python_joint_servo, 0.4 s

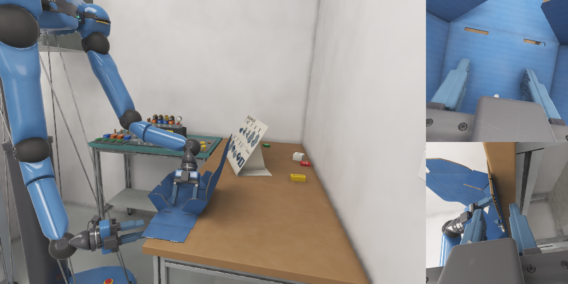R joints 37 -8 52 107 -74 -48, 415 -210 3, 86 50 0, 0 0 -100, 33. L joints -17 22 59 30 -76 -85, 528 -36 20, -4 -50 -86, -100 10 -1, 70. Torso joints 809. Base. Camera 706 -943 507, -8 96 -25, 100 9 3
right.servo_j([0.646, -0.143, 0.908, 1.863, -1.299, -0.846])
right.gripper.move(0.033)
left.servo_j([-0.298, 0.386, 1.024, 0.530, -1.327, -1.480])
left.gripper.move(0.070)
torso.move(0.809)
base.move(0.000, 0.000, 0.000)

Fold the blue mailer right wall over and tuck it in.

right.servo_j([0.518, -0.131, 0.902, 1.987, -1.196, -0.884])
right.gripper.move(0.024)
left.servo_j([-0.300, 0.380, 1.019, 0.528, -1.317, -1.483])
